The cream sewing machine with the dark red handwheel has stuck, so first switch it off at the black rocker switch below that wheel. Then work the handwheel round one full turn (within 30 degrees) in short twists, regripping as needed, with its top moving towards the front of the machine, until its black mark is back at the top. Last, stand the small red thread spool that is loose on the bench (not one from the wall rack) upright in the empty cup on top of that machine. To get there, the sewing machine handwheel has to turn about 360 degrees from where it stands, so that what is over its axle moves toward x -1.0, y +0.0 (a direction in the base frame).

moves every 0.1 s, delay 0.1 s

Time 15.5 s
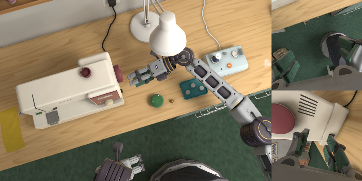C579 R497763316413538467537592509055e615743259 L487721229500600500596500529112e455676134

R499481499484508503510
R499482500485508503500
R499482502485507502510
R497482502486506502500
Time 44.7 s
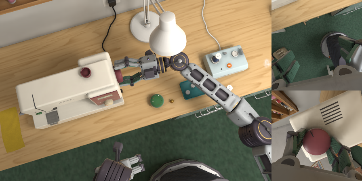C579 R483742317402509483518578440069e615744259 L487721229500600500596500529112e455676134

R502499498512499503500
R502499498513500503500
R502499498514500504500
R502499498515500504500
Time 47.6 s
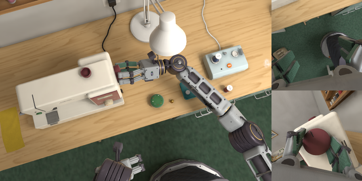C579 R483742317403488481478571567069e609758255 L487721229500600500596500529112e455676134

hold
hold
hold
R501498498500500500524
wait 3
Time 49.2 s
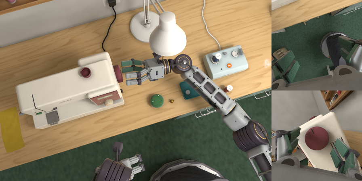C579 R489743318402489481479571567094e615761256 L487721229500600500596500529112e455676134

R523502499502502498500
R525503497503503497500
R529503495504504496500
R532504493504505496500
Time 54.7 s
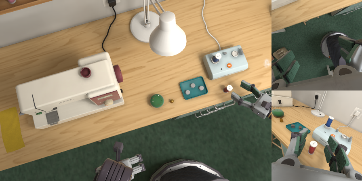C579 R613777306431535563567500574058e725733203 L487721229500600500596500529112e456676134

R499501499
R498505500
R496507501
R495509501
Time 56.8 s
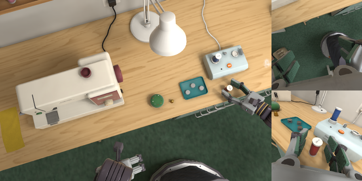C579 R607789312431535563567500574058e721744212 L487721229500600500596500529112e456676134

hold
hold
hold
R500498499
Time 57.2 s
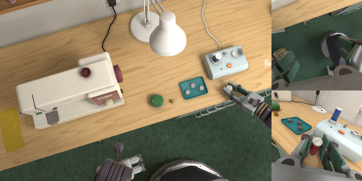C579 R607790311431534563567500574025e721745212 L487721229500600500596500529112e456676134

hold
hold
R500499499500500500490
hold
hold
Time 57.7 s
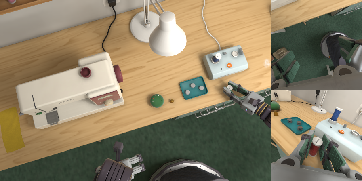C579 R607789312431534563567500574025e721745212 L487721229500600500596500529112e456676134

R500498498
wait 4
R500495499e499496502 L500495499e499495502
R499489499e499490502 L500489499e499489502
R499481499e499483502 L499482498e500482502
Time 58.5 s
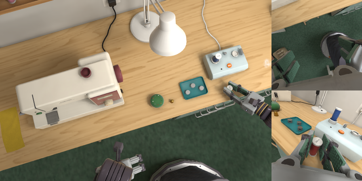C579 R607789312430534563567500574025e721744212 L487721229500600500596500529112e455676134

R500477498e499480501 L499477498e501478502
R500472498e500477500 L500471499e502475502
R500472498e500477501 L500472499e502476503
R500475499e499479501 L500476499e501478502
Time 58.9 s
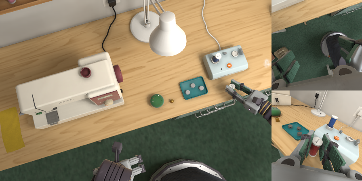C579 R607780311431534563567500574025e721735212 L487711229500600500596500530112e456667134

R500478499e499481501 L500479498e500479502
R500478499e499481502 L500478499e500478502
R500477499e499480502 L499477499e500478502
R500477499e499479502 L499477499e501478502
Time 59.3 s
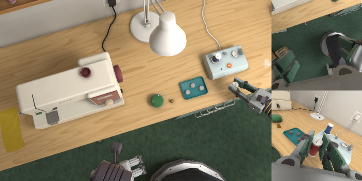C579 R607770312430534563567500574025e721726212 L487702229500600500596500529112e456658134

R500479498e499481502 L500480498e500479502
R500479498e499481502 L500480498e500479502
R499479498e499481502 L500478498e500479502
R499476499e499481502 L499478499e501478502
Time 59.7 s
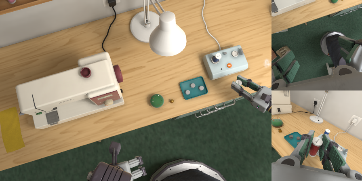C579 R607762311431534563567500574025e721717212 L487694229500600500596500529112e456650134

R500479498e499481502 L500478499e500478502
R500478499e499480502 L500478499e500478502
R500480499e499481502 L500481498e499479502
R499485498e499485502 L499487498e499482502
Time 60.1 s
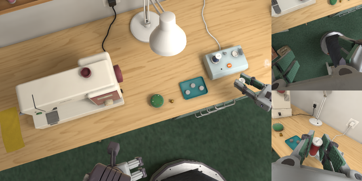C579 R607753312431534563567500574025e721708212 L487685229500600500596500529112e456641134

R500493498 L499493499
L500497499
hold
hold
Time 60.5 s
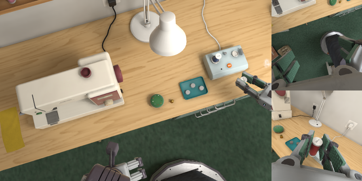C579 R607750312430534563567500574025e721704212 L487682229500600500596500529112e455636134

hold
R495494496
R489490495
R484487493
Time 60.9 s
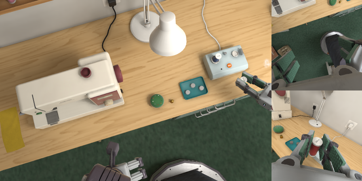C579 R606749311430534563567500574025e721704212 L487681229500600500596500529112e455636134

R483486492
R481485491
R479484492
R477482491500499500500
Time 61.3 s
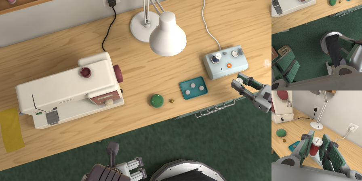C579 R599744309431534563567500574025e720706214 L487681229500600500596500529112e455636134

R475480491
R473479490
R471478489
R470478489e486510520
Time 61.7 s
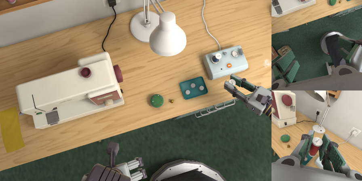C579 R589737305430534563567500574025e717710219 L487681229500600500596500529112e455636134

R469478489500499500500
R468477490
R467477490
R465477490501499500500
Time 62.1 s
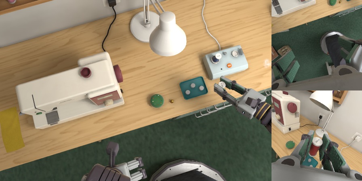C579 R576728301430535562566500575025e710714228 L487681229500600500596500529112e455636134

R464479491
R463479493e468511529
R461479495e464509530
R460480495500499500500e460507529
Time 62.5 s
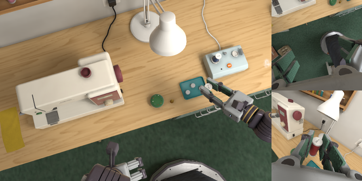C579 R561720298429534562566500576025e698720239 L487681229500600500596500529112e455636134

R459481494e459506527
R459482493500499501500
R459484494
R460486494
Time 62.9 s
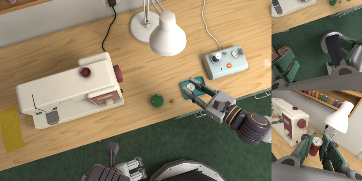C579 R544713296428534561565500576025e681722250 L487681229500600500596500529112e455636134

R461486494501499500500
R461487495e459496515
R460487496e459495513
R461489496500499500500e459494511
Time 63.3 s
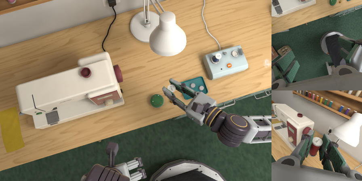C579 R527708294428534560564500577025e663722257 L487681229500600500596500529112e455636134

R462490497e461495508
R463492500e462495506
R463493502500499501500
R464493503
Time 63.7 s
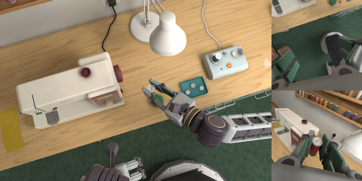C579 R510704293427535559563500577025e646720260 L487681229500600500596500529112e455636134

R465493503
R467493504
R468495504500499500500
R470497506
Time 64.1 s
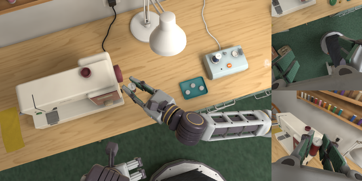C579 R495702294427535559563500578025e631717260 L487681229500600500596500529112e455636134

R471498507501499501500
R472499509
R473500510500499501500
R475501510
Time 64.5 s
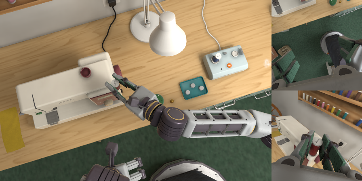C579 R481702297426534558562500579025e619715259 L487681229500600500596500529112e456636134

R478501509
R481502509501499500500
R483503510
R482504511
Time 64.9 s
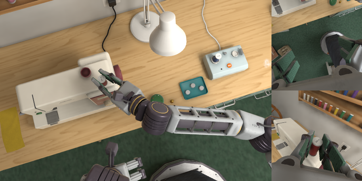C579 R470703301426535557561500579025e609712256 L487681229500600500596500529112e456636134

R482503511
R483503511
R486503511500499501500
R488503510
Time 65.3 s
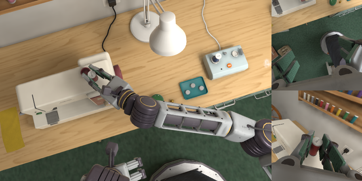C579 R462705305425535557560499580025e601710252 L487681229500600500596500529112e456636134

R490503511
R491503509e485489493
R493503508e488488494
R495501507e490490494
